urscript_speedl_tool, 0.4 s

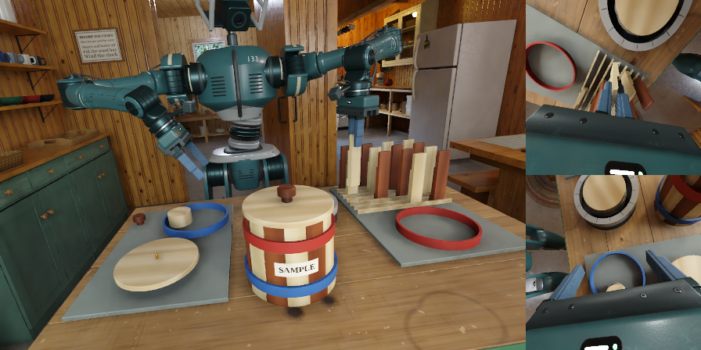R -175 201 699, 54 84 6, 11 0 -99, 110. L 237 177 751, 0 100 0, -38 0 93, 8. Base. Camera 372, -2 32 95, 100 8 0

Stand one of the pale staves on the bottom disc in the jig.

speedl(in_tool([0.000, 0.000, 0.000, 0.00, 0.00, 0.00]), a=5) # right
rq_move(0) # right
speedl(in_tool([0.049, 0.006, -0.003, -0.01, 0.00, -0.70]), a=5) # left
rq_move(255) # left
set_base([0.000, 0.000, 0.000])
